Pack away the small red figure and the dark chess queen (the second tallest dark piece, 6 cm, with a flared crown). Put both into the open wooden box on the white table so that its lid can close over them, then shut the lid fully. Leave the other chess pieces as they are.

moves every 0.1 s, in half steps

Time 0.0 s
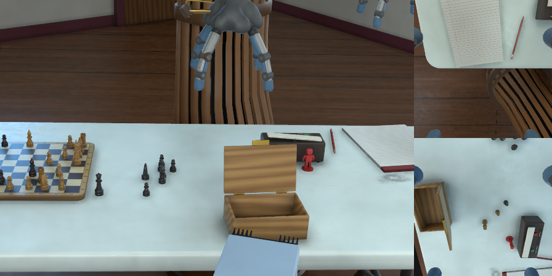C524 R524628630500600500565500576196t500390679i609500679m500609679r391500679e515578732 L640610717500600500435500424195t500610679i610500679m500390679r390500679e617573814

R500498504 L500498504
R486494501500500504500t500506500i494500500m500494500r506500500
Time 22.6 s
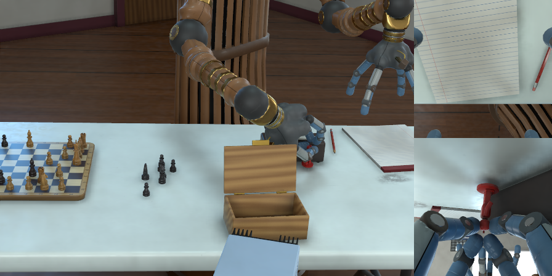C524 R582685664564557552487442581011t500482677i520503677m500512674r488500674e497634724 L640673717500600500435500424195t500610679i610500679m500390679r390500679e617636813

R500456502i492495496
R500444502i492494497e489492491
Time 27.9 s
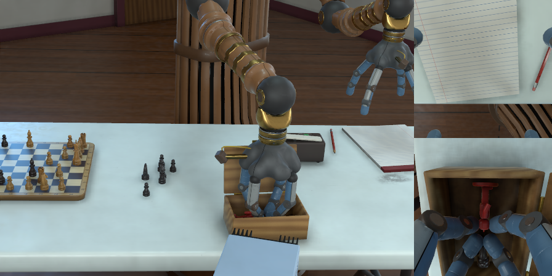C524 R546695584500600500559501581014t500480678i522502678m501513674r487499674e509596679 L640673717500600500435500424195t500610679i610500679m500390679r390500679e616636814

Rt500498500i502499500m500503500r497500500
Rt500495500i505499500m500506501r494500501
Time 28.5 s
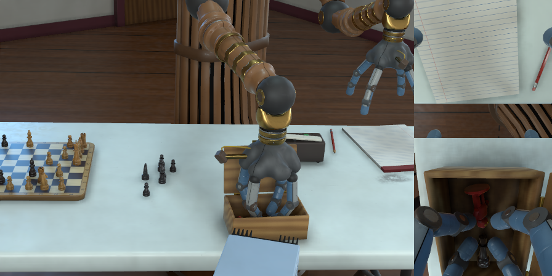C524 R546695584500600500559501581032t500473679i527500678m500524677r476499678e509596679 L640673717500600500435500424195t500610679i610500679m500390679r390500679e616636814

Rt500499500r497501501
Rm500502501
hold
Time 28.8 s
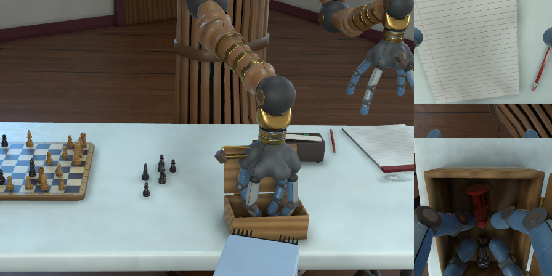C524 R546695584500600500559501581035t500472679i528500679m500527679r473500679e509596679 L640673717500600500435500424195t500610679i610500679m500390679r390500679e616636814

hold
R501472506
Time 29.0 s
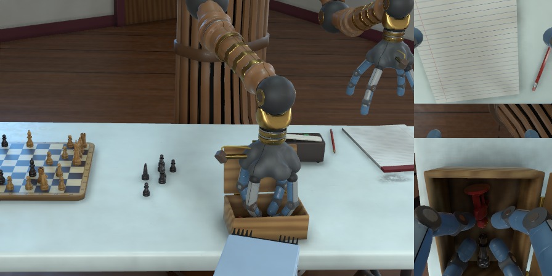C524 R546694585500600500559501581036t500472679i528500679m500527679r473500679e509596679 L640673717500600500435500424195t500610679i610500679m500390679r390500679e616636814

R501446506500502500500
R499420506
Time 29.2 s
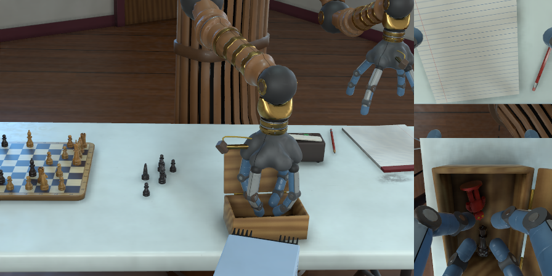C524 R546687585500600499559501580036t500472679i528500679m500527679r473500679e505596679 L640673717500600500435500424195t500610679i610500679m500390679r390500679e616636814

R500400504502498500500t500497500i503500500m500503500r497500500e473470488
R500390504502480500500t500491500i508500500m500509500r491500500e471460484
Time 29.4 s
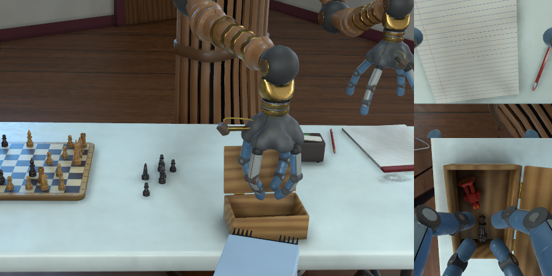C524 R546676585500600499557501582039t500471679i529500679m500529679r471500678e501593679 L640673717500600500435500424195t500610679i610500679m500390679r390500679e616636814

R499390506502462498500t500486500i514500500m500514500r486500500e473458484
R497398510502452500500t500484500i517500500m500517500r483500500e475458484
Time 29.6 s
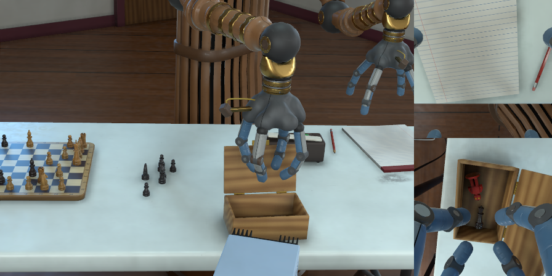C524 R546664585500600499543501590057t500461679i537500679m500537679r463500678e496590678 L640672717500600500435500424195t500610679i610500679m500390679r390500679e616636814

R497410516502448500500t500483500i518500500m500518500r481500500
R495422530502446500500t500483500i518500500m500519500r481500500
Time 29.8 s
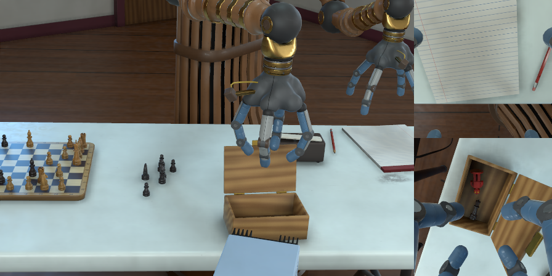C524 R546655587500600499524501597079t500450679i548500679m500548679r451500678e492586677 L640673717500600500435500424195t500610679i610500679m500390679r390500679e616636814

R492436545502446500500t500483500i519500500m500519500r481500500
R489462561502452500500t500483500i519500500m500519500r482500500
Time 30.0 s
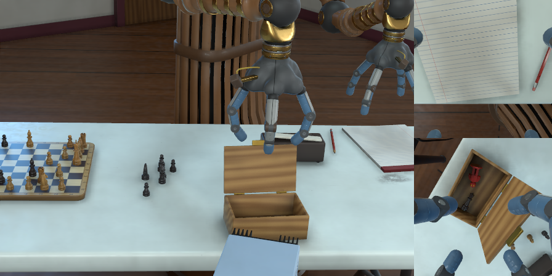C524 R545649593500600499504501600101t500439679i560500679m500560679r440500679e486585679 L640673717500600500435500424195t500610679i610500679m500390679r390500679e616636814

R488486569502460498500t500483500i519500500m500518500r482500500
R491500559504472498500t500482500i518500500m500518500r482500500
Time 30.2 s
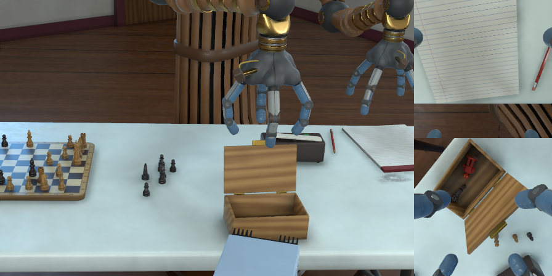C524 R543648600500600499491501600124t500428679i571500679m500571679r429500679e480587683 L640672718500600500435500424195t500610679i610500679m500390679r390500679e616636814

R492502542504482500500t500482500i518500500m500518500r481500500
R498502522t500483500i518500500m500519500r481500500
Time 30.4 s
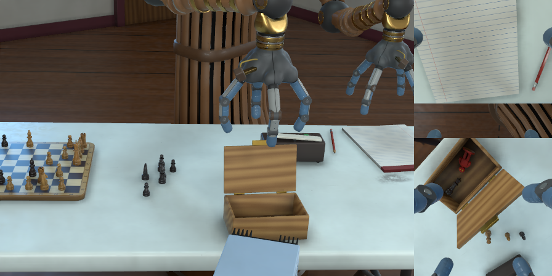C524 R543649603500600499485501599147t500416679i582500679m500582679r417500679e478588685 L640672717500600500435500424195t500610679i610500679m500390679r390500679e616636814

R499500508502498500500t500485500i518500500m500519500r482500500
Rt500485500i518500499m500518499r482500500
